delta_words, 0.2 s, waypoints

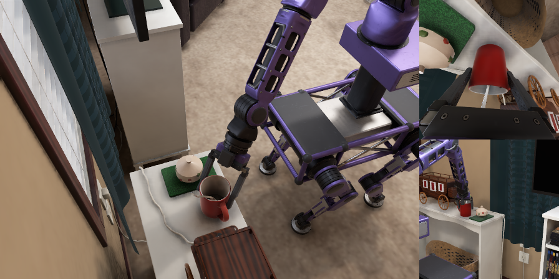R 17 766 455, -35 80 -49, 81 0 -58, 80. Camera 825, 0 76 64, 100 0 0

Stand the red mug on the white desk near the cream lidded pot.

R right 3 up 1 away 3
